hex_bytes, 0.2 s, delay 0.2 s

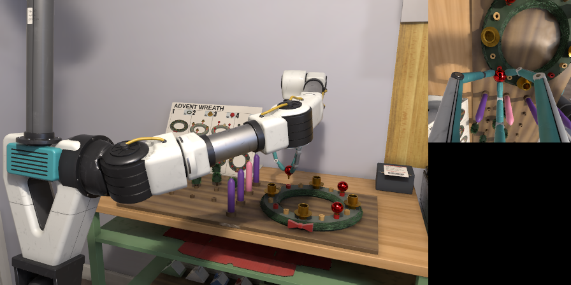R 254 412 1216, 0 100 0, -71 0 -70, 25, tips 0 -18 198, 17 10 199, -16 10 199. Base. Camera 1371, 0 25 97, 100 1 0

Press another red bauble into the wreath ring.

7FD805800800800800F058008008007F18087F8800800800800800800
